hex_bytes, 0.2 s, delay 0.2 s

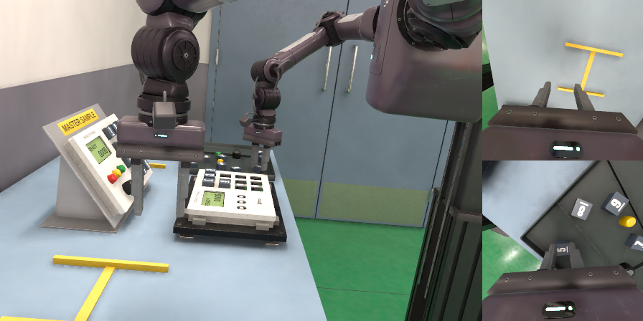R 88 353 1206, 0 100 0, -80 0 60, 25. L -93 228 534, 0 100 0, -100 0 -9, 46. Base. Camera 378, 3 27 96, 100 -9 0

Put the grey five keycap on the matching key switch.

8027FF71C800800800FFF800800800800800800942800800800
